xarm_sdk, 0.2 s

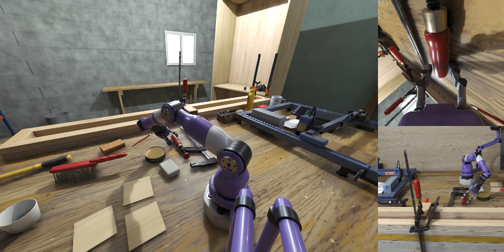R 326 -314 28, -24 -66 -71, 57 50 -66, 39. Camera 28 312 438, 27 -86 -43, -95 -30 0
arm.set_servo_cartesian([325.9, -314.0, 27.8, -137.2, 15.0, 144.6])
arm.set_gripper_position(408)

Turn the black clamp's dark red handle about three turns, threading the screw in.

arm.set_servo_cartesian([324.2, -318.8, 28.8, -153.3, 18.3, 139.9])
arm.set_gripper_position(407)
